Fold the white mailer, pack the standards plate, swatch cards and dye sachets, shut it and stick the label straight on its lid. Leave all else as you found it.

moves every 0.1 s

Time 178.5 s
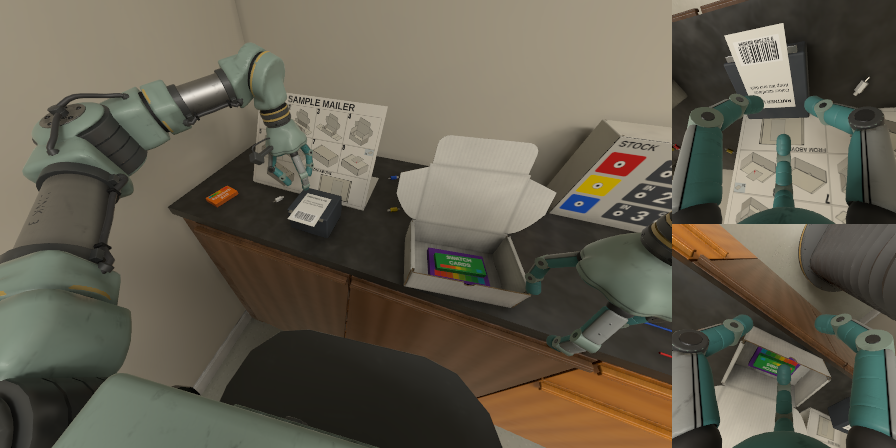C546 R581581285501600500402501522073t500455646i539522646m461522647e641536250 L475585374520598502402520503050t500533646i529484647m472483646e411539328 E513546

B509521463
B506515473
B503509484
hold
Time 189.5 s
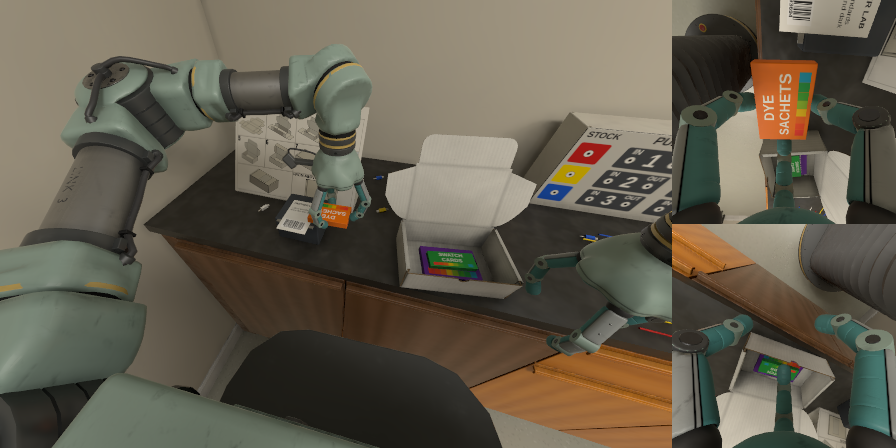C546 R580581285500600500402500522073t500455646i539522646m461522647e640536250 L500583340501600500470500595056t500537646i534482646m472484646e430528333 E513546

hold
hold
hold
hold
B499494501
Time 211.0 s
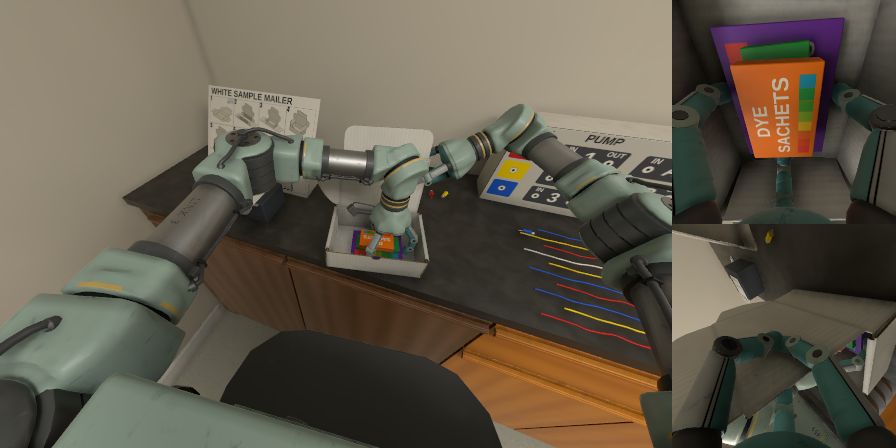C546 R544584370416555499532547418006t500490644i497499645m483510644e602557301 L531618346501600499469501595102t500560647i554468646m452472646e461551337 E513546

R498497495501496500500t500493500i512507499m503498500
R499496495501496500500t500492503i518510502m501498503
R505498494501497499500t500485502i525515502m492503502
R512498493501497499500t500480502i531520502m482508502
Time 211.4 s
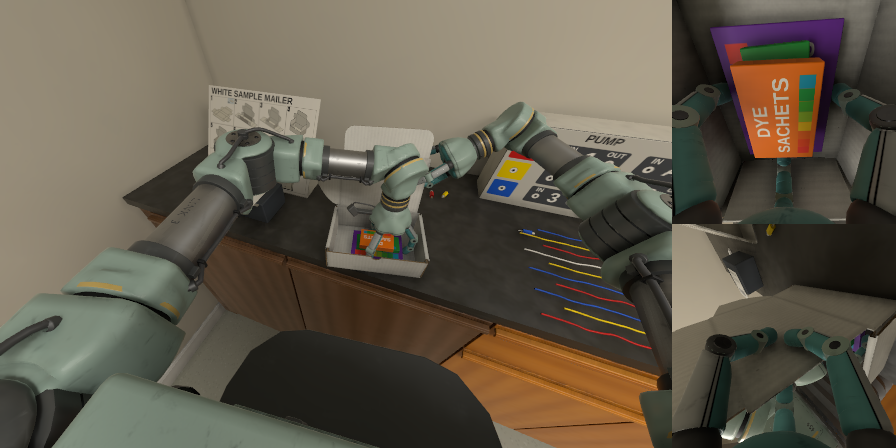C546 R544583369416554496535549420015t500483646i509503645m484510646e602556302 L531618346501600499469501595102t500560647i554468646m452472646e461551337 E513546

R524498491t500480500i531521499m477512500
R535497490i525517497m480511499
R549497488i507505500m493504500
R554498488i495497501m502499500
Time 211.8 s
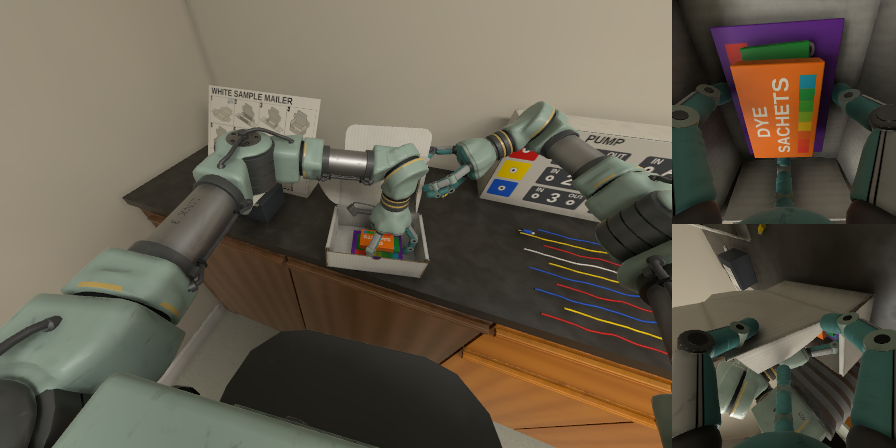C546 R554582367417555495537549421072t500462646i543525645m461522646e606554299 L531618346501600499469501595102t500560647i554468646m452472646e461551337 E513546

R540498491i491494502m506497500 Lm497498501
R519499494500500500500
hold
hold
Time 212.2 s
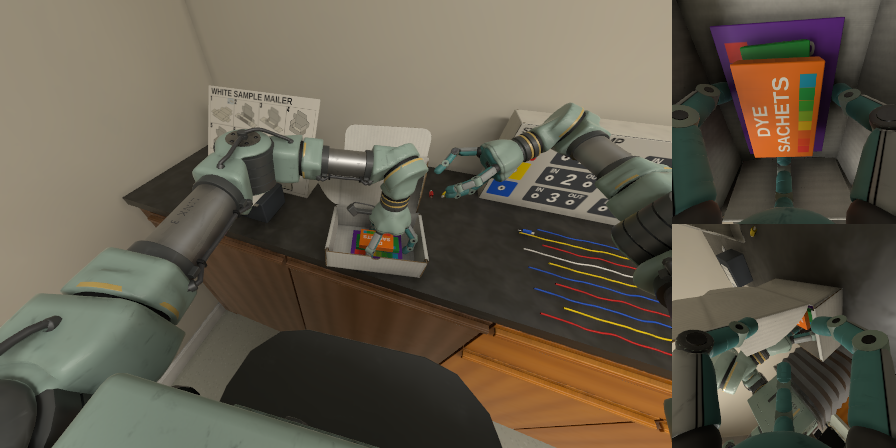C546 R567582364416555495537549421063t500461646i535520646m465520646e608553298 L531618346501600499469501595102t500560647i554468646m452473646e461551337 E513546

hold
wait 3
R498499497
hold
hold
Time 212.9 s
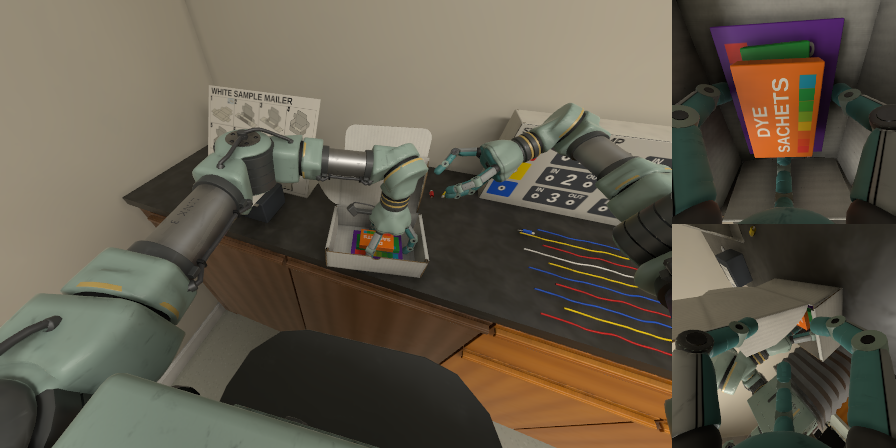C546 R567582364417555495537549421063t500461646i534520646m466520646e609553297 L531618346501600499468501595102t500560647i554468646m452472646e461551337 E513546

R498499498
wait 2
R506497489499506498500 L498491499
R513493480499512495500 L497478499
R521489471499518493500 L498462499
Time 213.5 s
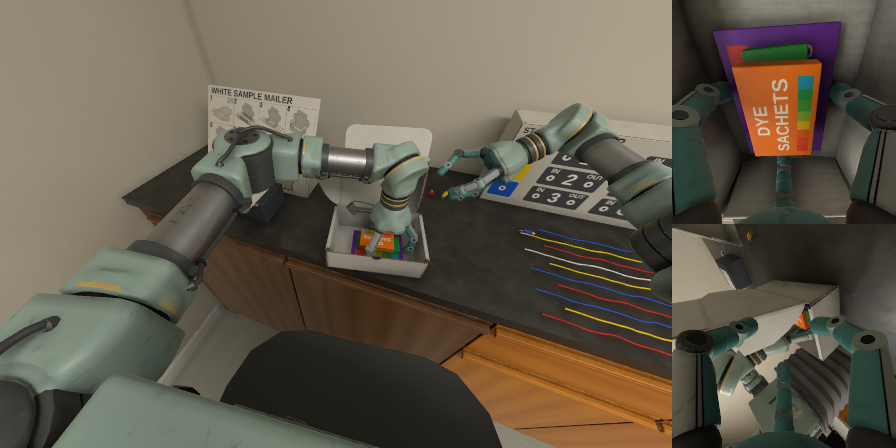C546 R568582363417556497535548419063t500461646i534520646m466520646e615554291 L531617345501600499469501595104t500560647i555468646m450471647e461549336 E513546

R523486465499521492500 L499448497i499501501
R523487463497524492500t500499500m499500500 L494442495t500494500i495503500m503502499
R518489464495527492500 L480445491500499500500t500495500
R511492468493528493500t500497500i502501500m498502500 L464455486500498500500i492505500m504502500
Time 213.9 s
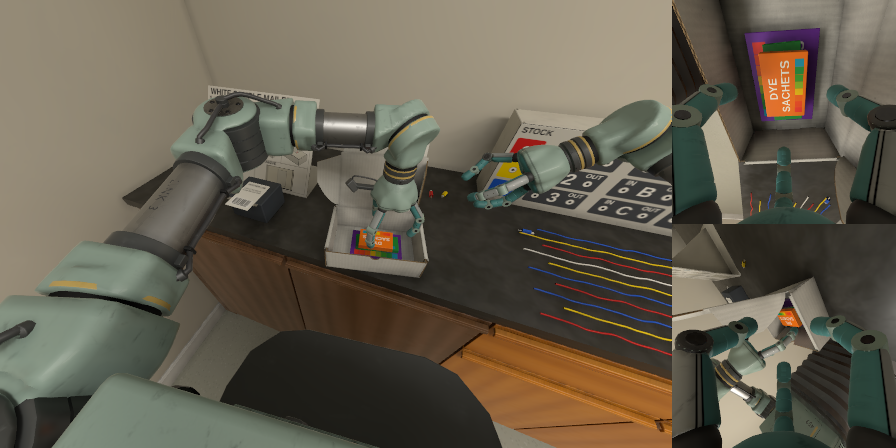C546 R577578351427565520514543411063t500460646i534520646m465520646e631553271 L528598345501600500469500595098t500556647i551470646m452472646e457537336 E513546

R503496473490529493500 L450471483500496500500i495503500m505503500
R497499477487530494500t500496500i504503500m496503500 L442483482501497499500t500494500i495503500m505503500
R493502480485531495500 L437491486503500497500t500492500i495503500m504503500e436504497
R491504481484532496500t500495500i505503500m495502500 L435492492507504494500t500491500m504503500e429507492
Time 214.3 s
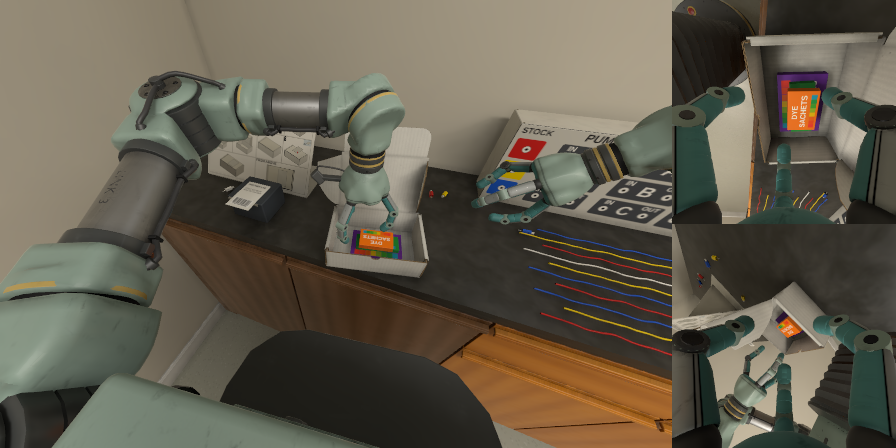C546 R578578343443574534483530406071t500456646i537522646m462522646e638550259 L510590339502600502466499594086t500550647i545474646m457475646e438533335 E513546

R488504482484532497500e500486497 L435492500511508491500t500496500i495503500m504502500e420509485
R486504483483532497500t500495500i505503500m495502500 L436491507514512488500t500496500i496503500m505502500e416509476
R486503484483532497500t500496500 L436491512516514487500t500496500i496502500m505502500e412513467
R486504485483532496500t500495500i505502500m496503500 L438490517516514486500t500495500i496502500m504502500e415517459
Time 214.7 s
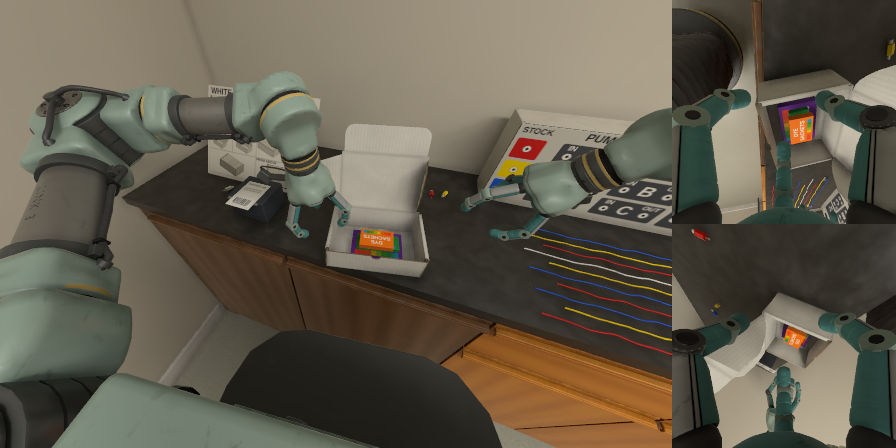C546 R576580338458582538452515413080t500452646i542524646m458524646e638545258 L491587340514598514475490596076t500545647i541477646m461477646e409536327 E513546

R487505485483533496500t500496500i503502500m497502500 L445487524516514487500i496502500m503502500e424518456
R486506485483532496500t500495500i504502500m496503500 L454483531516514487500t500497500i496502500m503502500
R487506484483533497500i504502500m496502500 L462479539516514487500t500499500i499501500m501501500
R488506484483532497500t500495500i504503500m495503500 L468480546516513487500t500490498i488507497m512507497
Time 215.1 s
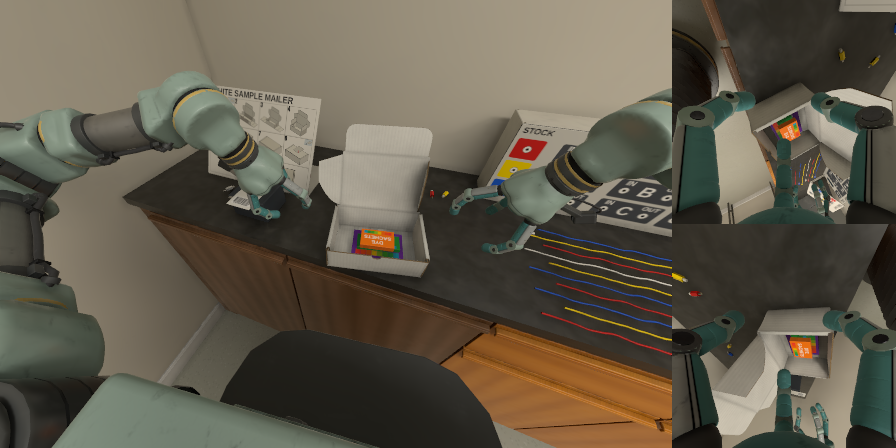C546 R572583332478592532420501441092t500446646i547527646m454527646e635540265 L472581352536588530490471595066t500540647i537479647m465480647e385542312 E513546

R488505485483532496500i504502500 L475487552513511489500t500499500i499501500m501501500
R487505485483532496500t500495500i504502500m496502500 L483498556510508492500i500500501
R486505486483532496500t500496500i504502500m496502500 L494510559506505496500
R484507487483532497500t500496500i504502500m496502500 L503517560503502498500
